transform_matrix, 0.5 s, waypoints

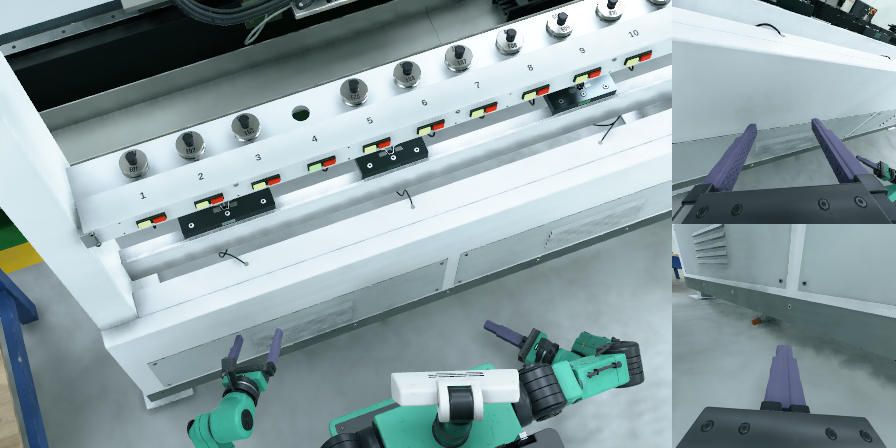R 342 -269 61, 78 61 -14, 62 -79 0, 0. L 389 279 426, 78 -43 -46, -29 -89 34, 80. Camera -256 279 2338, 40 -11 -91, -34 -94 -3
right matrix: 0.114 0.616 0.780 0.342 0.088 -0.788 0.609 -0.269 0.990 -0.001 -0.144 0.061; gripper: 0.000
left matrix: 0.559 -0.288 0.777 0.389 0.135 -0.894 -0.428 0.279 0.818 0.344 -0.461 0.426; gripper: 0.080

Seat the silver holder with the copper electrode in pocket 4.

right matrix: 0.137 0.609 0.782 0.348 0.097 -0.793 0.601 -0.259 0.986 -0.006 -0.168 0.058; gripper: 0.016
left matrix: 0.559 -0.288 0.777 0.389 0.134 -0.894 -0.428 0.279 0.818 0.344 -0.461 0.426
